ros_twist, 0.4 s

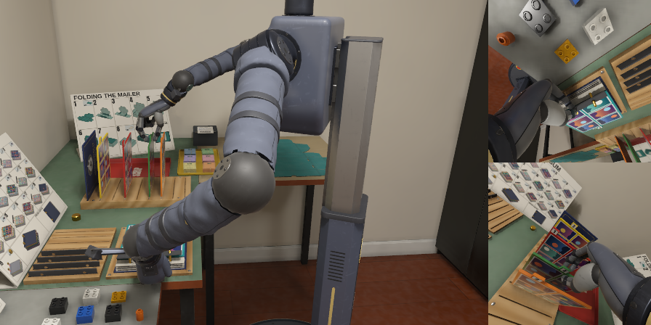R 560 -111 215, 5 2 -100, 90 43 6, 14, tips 15 32 125, 24 61 126, 6 61 125, -10 40 66, -22 39 60. L 323 302 49, 43 -88 -21, 17 -15 97, 0, tips 15 -40 124, 16 -54 125, 6 -45 63, -10 -43 56, -22 -42 51. Base. Camera -174 1056 631, 30 -89 -35, -94 -33 2

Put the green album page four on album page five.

right_twist: {linear: {x: -0.001, y: 0.002, z: -0.036}, angular: {x: 0.00, y: 0.00, z: 0.00}}
right_gripper: {position: 0.014}
right_thumb: {thumb_x: 0.000, thumb_y: 0.000, thumb_z: 0.000}
right_index: {index_x: 0.000, index_y: 0.000, index_z: 0.000}
right_middle: {middle_x: 0.000, middle_y: 0.000, middle_z: 0.000}
right_ring: {ring_x: 0.000, ring_y: 0.000, ring_z: 0.000}
right_little: {little_x: 0.000, little_y: 0.000, little_z: 0.000}
left_twist: {linear: {x: -0.001, y: 0.000, z: -0.011}, angular: {x: 0.16, y: 0.07, z: 0.02}}
left_gripper: {position: 0.000}
left_thumb: {thumb_x: 0.000, thumb_y: 0.000, thumb_z: 0.000}
left_index: {index_x: 0.000, index_y: 0.000, index_z: 0.000}
left_middle: {middle_x: 0.000, middle_y: 0.000, middle_z: 0.000}
left_ring: {ring_x: 0.000, ring_y: 0.000, ring_z: 0.000}
left_little: {little_x: 0.000, little_y: 0.000, little_z: 0.000}
cmd_vel: {linear: {x: 0.000, y: 0.000}, angular: {z: 0.000}}
